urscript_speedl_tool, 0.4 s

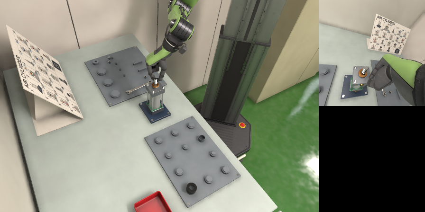R 15 720 745, 11 98 -15, -99 11 -1, 0, tips 15 37 124, 17 57 126, 6 44 64, -10 42 57. Base. Camera 881, 2 77 64, 100 -3 0

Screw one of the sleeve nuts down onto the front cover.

speedl(in_tool([-0.002, -0.001, 0.000, 0.04, 0.23, 0.67]), a=5)
rq_move(255)
set_thumb([0.000, 0.000, 0.000])
set_index([0.000, 0.000, 0.000])
set_middle([0.000, 0.003, -0.004])
set_ring([0.000, 0.004, -0.004])
set_base([0.000, 0.000, 0.000])
